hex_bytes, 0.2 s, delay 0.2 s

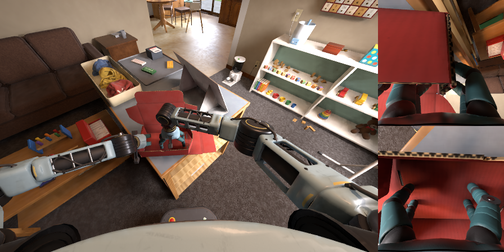R -85 580 331, 0 100 1, -99 0 -10, 98, tips 18 -57 132, 19 57 132, -19 55 132, -19 -57 132. L -238 562 339, -6 80 59, -99 0 -11, 6, tips 19 11 129, 19 -12 129, -19 -13 129, -19 10 129. Base. Head -3 53. Camera 1416, 0 80 61, 100 0 0

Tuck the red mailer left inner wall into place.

8008008088008008001A07FC7F47FE8008008008008008008008008007D18038168157FF81CF19800800800800800800800800800800800800800800800800800
